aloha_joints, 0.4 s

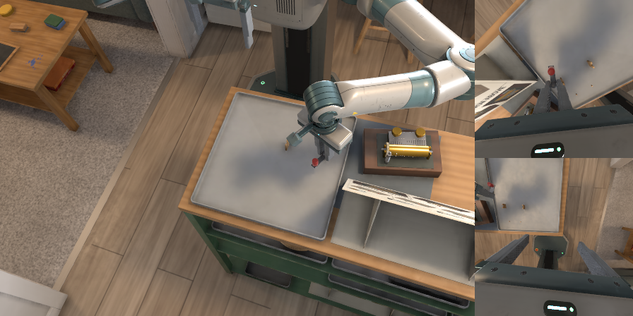R joints 113 11 -63 98 -61 115 -80, 442 12 1185, 0 0 -100, 0 -100 0, 128. L joints 100 53 -86 106 102 -104 33, 549 327 963, -9 4 -100, -36 -93 0, 15. Torso joints 597. Camera 1069 470 1955, -37 -31 -87, -43 89 -14
[1.742, 0.933, -1.502, 1.856, 1.780, -1.822, 0.584, 0.12, 1.965, 0.184, -1.102, 1.712, -1.064, 2.007, -1.405, 1.00, 0.597]

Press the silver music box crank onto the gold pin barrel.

[1.765, 1.002, -1.496, 1.888, 1.832, -1.828, 0.927, 0.00, 1.965, 0.184, -1.102, 1.712, -1.064, 2.007, -1.405, 1.00, 0.597]
